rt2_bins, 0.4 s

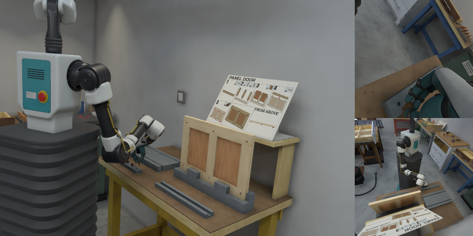R 425 -182 62, 16 -1 -99, 4 100 -1, 4, tips 15 36 124, 24 57 126, 6 52 124, -10 40 61, -21 40 55. Base. Camera -958 -892 607, 92 34 -19, 36 -93 8

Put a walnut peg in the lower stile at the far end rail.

0 117 43 132 98 149 100 255 129 130 128 128 126 127 128 127 128 128 129 126 127 128 126 128 128 128
